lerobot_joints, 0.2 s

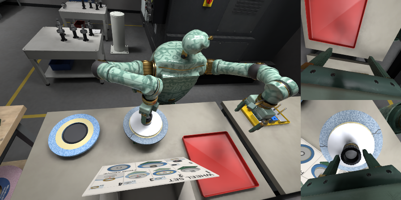R joints 147 60 -110 113 -107 121 -44, 460 -292 165, 0 0 -100, -81 59 0, 70. L joints 135 23 -97 65 -115 134 81, 595 166 230, -2 -1 -100, -100 6 2, 110. Torso joints 184. Base. Camera 848 -418 731, -64 22 -74, 21 97 10
{"right_j1.pos": 147.3, "right_j2.pos": 59.5, "right_j3.pos": -109.5, "right_j4.pos": 112.7, "right_j5.pos": -106.5, "right_j6.pos": 121.0, "right_j7.pos": -44.0, "right_grip.pos": 64, "left_j1.pos": 135.4, "left_j2.pos": 23.3, "left_j3.pos": -97.4, "left_j4.pos": 65.5, "left_j5.pos": -115.0, "left_j6.pos": 133.6, "left_j7.pos": 80.8, "left_grip.pos": 100, "t1.pos": 183.7, "forward.pos": 0.0, "left.pos": 0.0, "turn_left.pos": 0.0}

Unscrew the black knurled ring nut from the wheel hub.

{"right_j1.pos": 145.0, "right_j2.pos": 59.9, "right_j3.pos": -106.8, "right_j4.pos": 112.5, "right_j5.pos": -108.1, "right_j6.pos": 122.7, "right_j7.pos": -16.7, "right_grip.pos": 64, "left_j1.pos": 135.4, "left_j2.pos": 23.3, "left_j3.pos": -97.4, "left_j4.pos": 65.5, "left_j5.pos": -115.0, "left_j6.pos": 133.6, "left_j7.pos": 80.8, "left_grip.pos": 100, "t1.pos": 183.7, "forward.pos": 0.0, "left.pos": 0.1, "turn_left.pos": 0.0}
